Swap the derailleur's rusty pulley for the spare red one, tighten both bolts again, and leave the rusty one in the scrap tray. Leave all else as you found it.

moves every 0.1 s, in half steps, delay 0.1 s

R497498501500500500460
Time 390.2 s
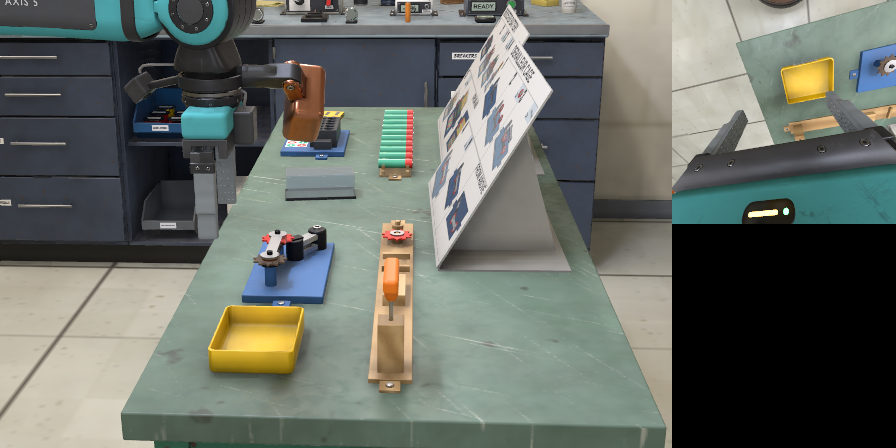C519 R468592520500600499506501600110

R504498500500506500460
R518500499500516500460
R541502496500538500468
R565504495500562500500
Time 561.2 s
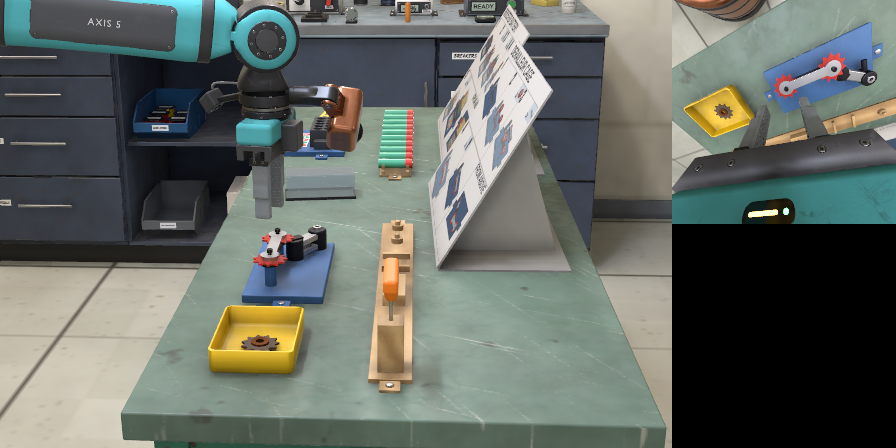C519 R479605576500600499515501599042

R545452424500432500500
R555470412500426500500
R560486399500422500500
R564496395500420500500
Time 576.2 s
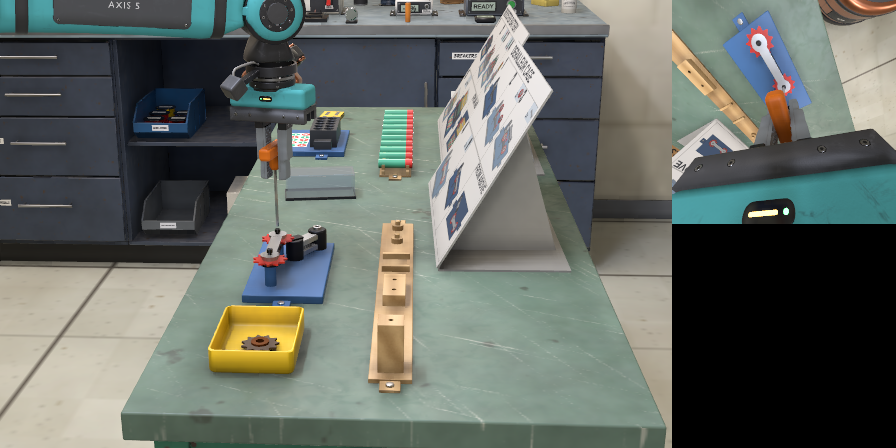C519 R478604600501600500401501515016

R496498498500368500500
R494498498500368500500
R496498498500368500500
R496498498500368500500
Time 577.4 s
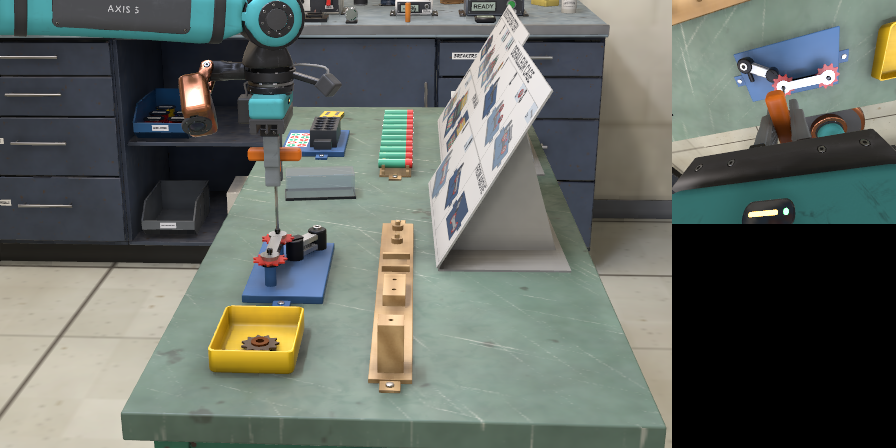C519 R477606599501600500493501400016

R498500499500546500500
R500500500500592500500
R500498500500626500500
R502498501500630500500
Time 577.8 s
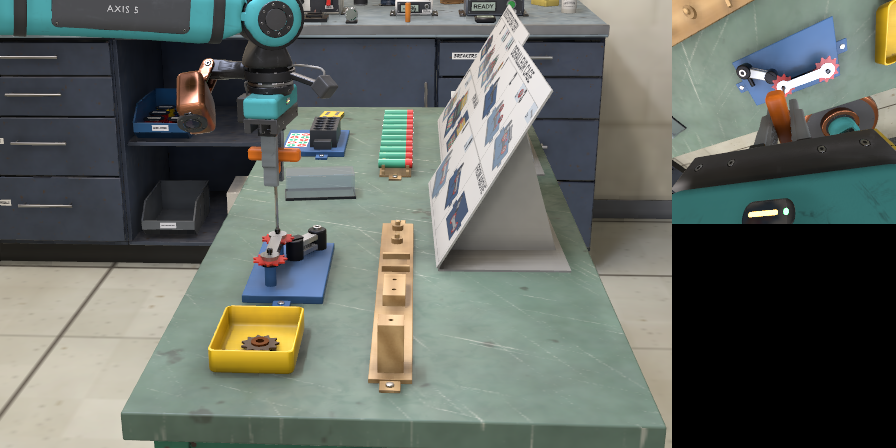C519 R477606600501600500459500409016

R500498500500632500500
R500498500501632498500
R501500498501632498500
R499500497501632498500
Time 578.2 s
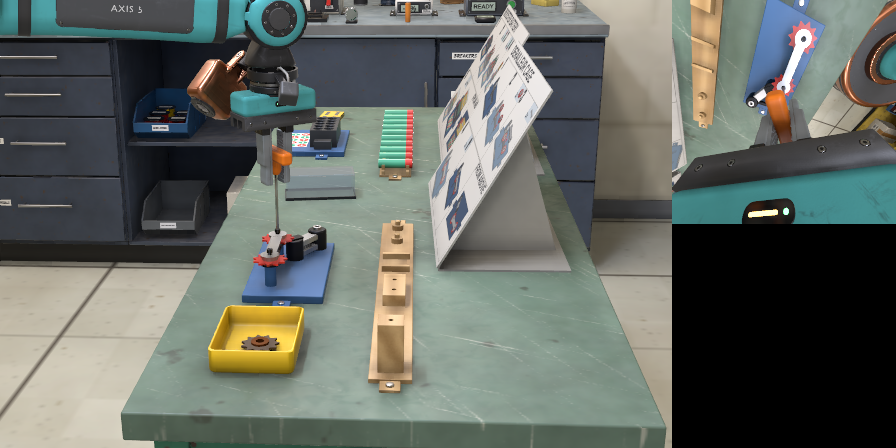C519 R477606600500600500405500468016

R499500497501630498500
R499500497499630497500
R499500497498630499500
R500500496500632500500
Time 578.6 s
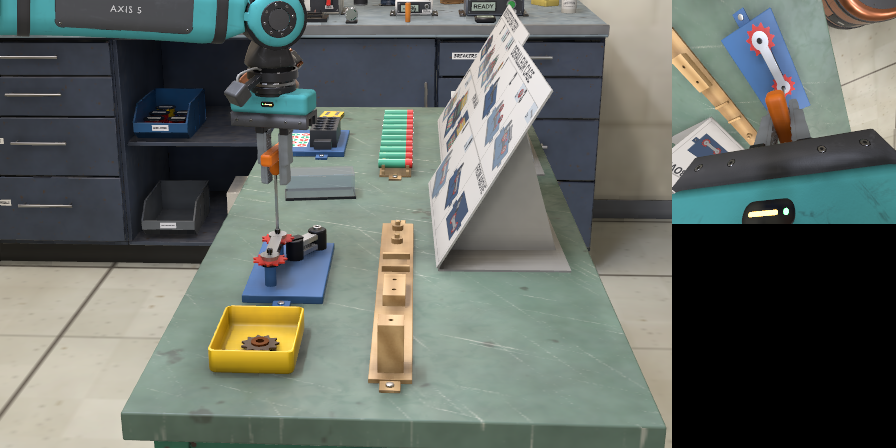C519 R478606600501600500412501548016

R500498496500632500500
R498498495498632499500
R498498495498630499500
R498498495498630499500
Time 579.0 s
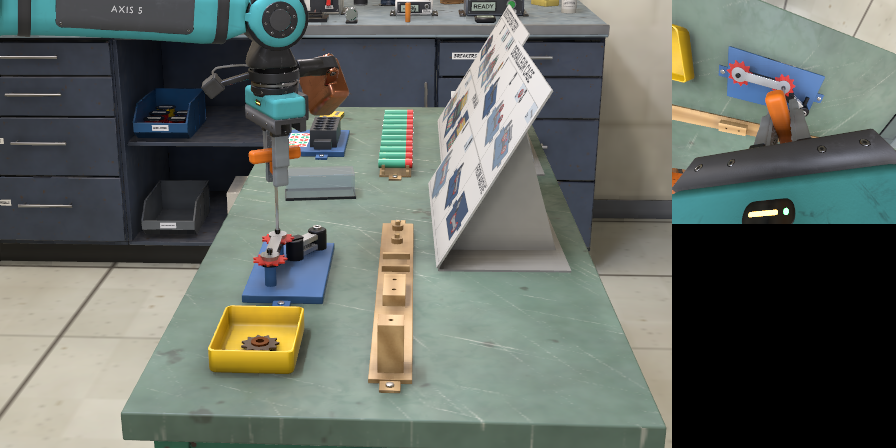C519 R479606600500600500477500597016

R498498495498630499500
R500498496497632501500
R498498495497632501500
R498498495498630499500
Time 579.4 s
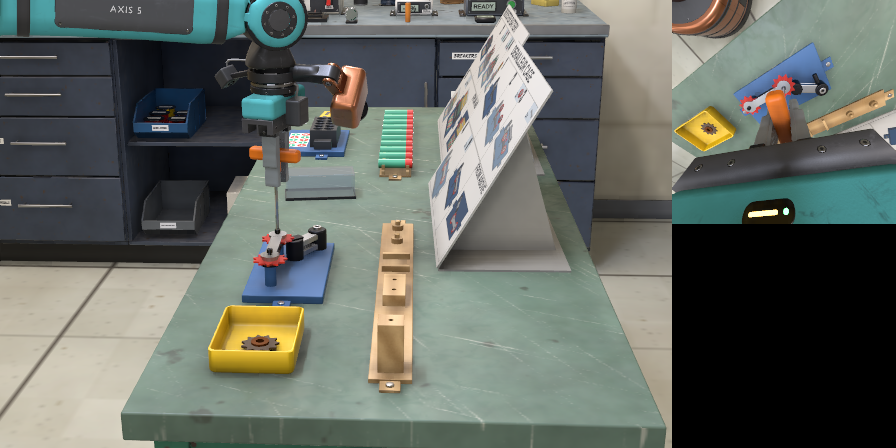C519 R479606599499600500556500583016

R497498497498630499500
R497498497498630499500
R497498497498632499500
R497498497498630499500
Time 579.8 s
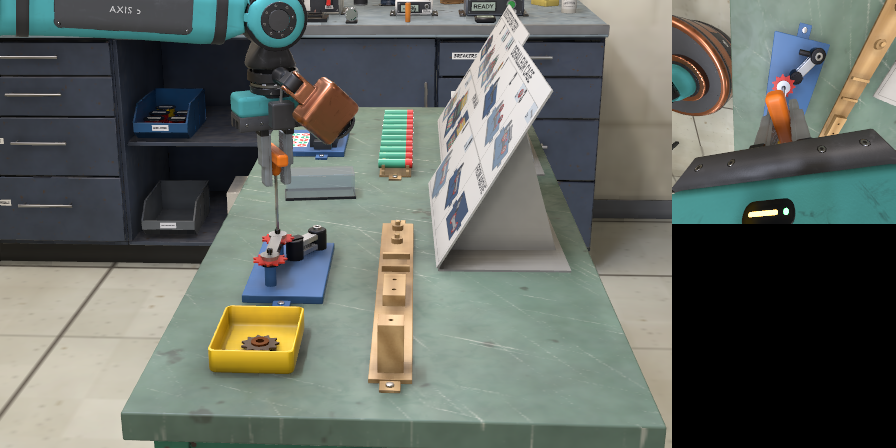C519 R478606599499600501599500515016

R496500498498630499500
R496500498499620502500
R496496498498572499500
R497492497500514500500
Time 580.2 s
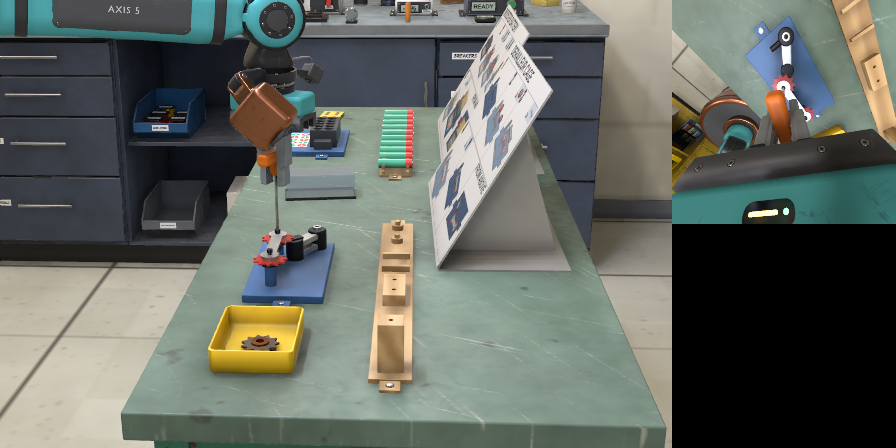C519 R478606599500600501580501441016

R499488497498472499500
R499484497500454500500
R498486499498426499500
R498492499500396500500
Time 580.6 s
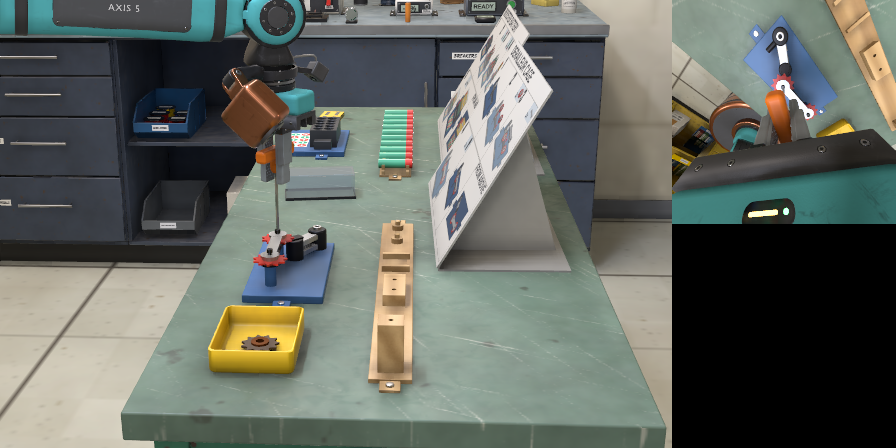C519 R478604598500600500588500453016

R500496500500376500500
R500498500500370500500
R500496500500368500500
R497496501501368498500
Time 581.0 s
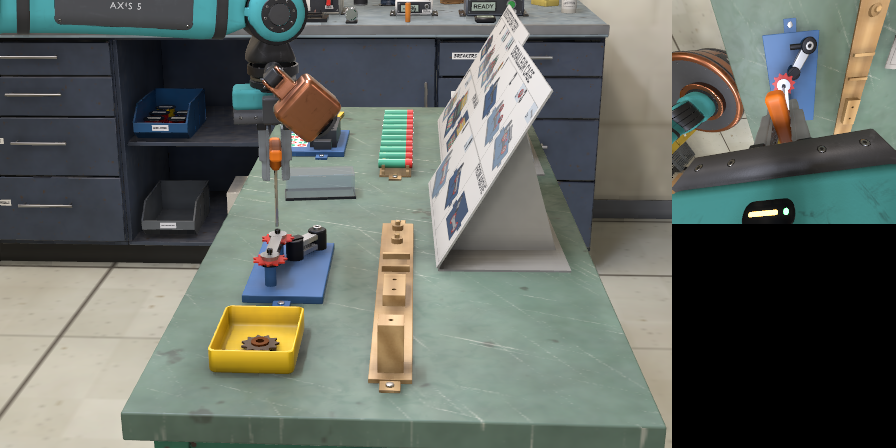C519 R478604599499600500596501528016

R500496500501368498500
R500498500501368498500
R501498498500368500500
R498498499500368500500
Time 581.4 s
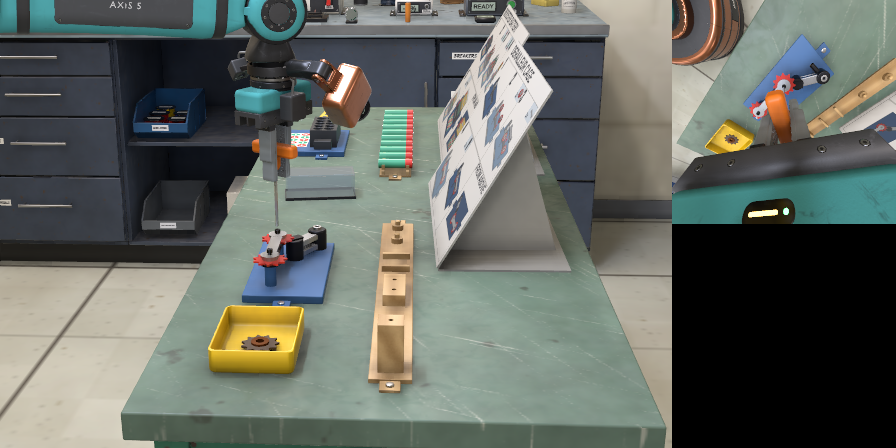C519 R479604599500600499544501590016

R498498499500368500500
R496498500500368500500
R496498500500368500500
R495498502501368503500
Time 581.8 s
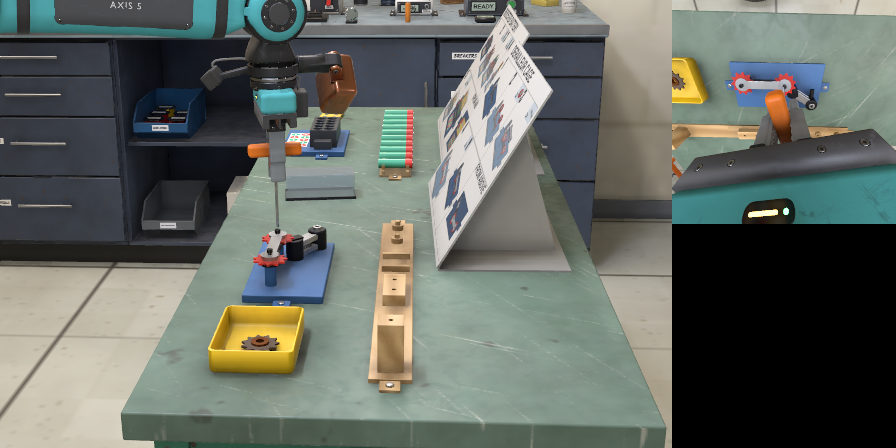C519 R479604600501600499463501593016

R497498501501370503500
R497500501499370502500
R498500499500368500500
R496498498500368500500
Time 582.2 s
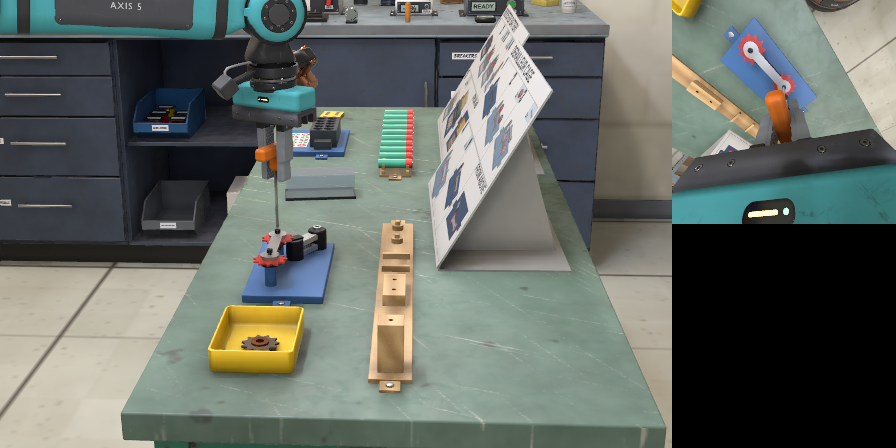C519 R478605600501600499406501535016

R496496498500368500500
R496496498499368502500
R496496498499368502500
R494496498499368502500
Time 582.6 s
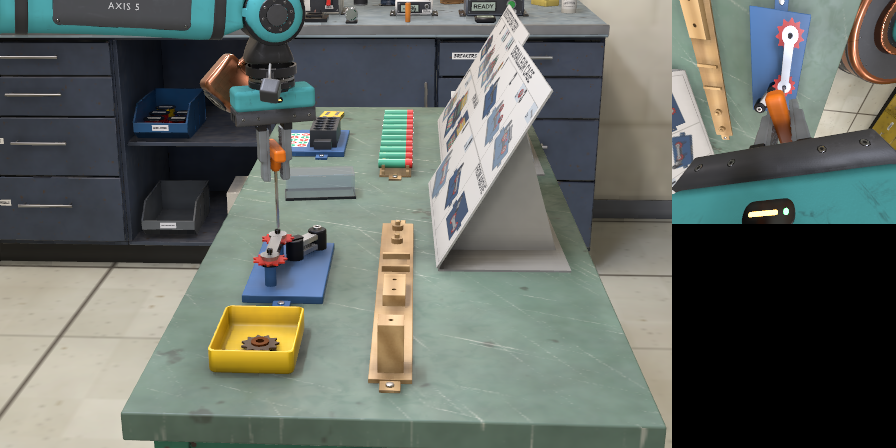C519 R477604600501600500411501454016

R495496496500368500500
R494496498500374500500
R497500497498402499500
R499504497498436499500
